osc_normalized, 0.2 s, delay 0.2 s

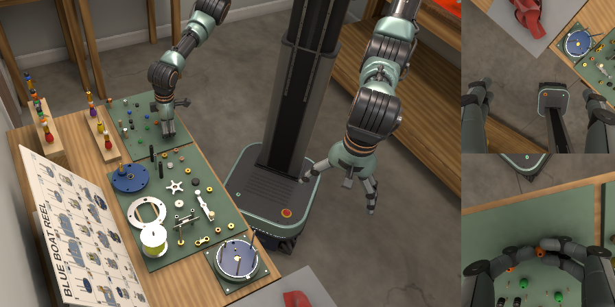R 405 -327 1, 0 0 -100, 75 67 0, 6, tips 0 -12 129, 12 10 130, -12 11 130. L 657 237 311, 0 0 -100, 0 -100 0, 126, tips 0 75 145, 12 -74 147, -12 -74 147. Base. Camera 1242 185 1007, -63 -21 -75, -39 92 7

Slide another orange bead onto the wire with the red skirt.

[0.143, -0.103, 0.189, 0.000, 0.000, 0.000, 0.96, 0.000, 0.000, 0.000, 0.000, 0.000, 0.000, 0.000, -0.007, 0.001, 0.000, 0.000, 0.000, 0.000, 0.000, 0.000, -1.00, 0.000, 0.000, 0.000, 0.000, 0.000, 0.000, 0.000, 0.000, 0.000, 0.000, 0.000, 0.000]
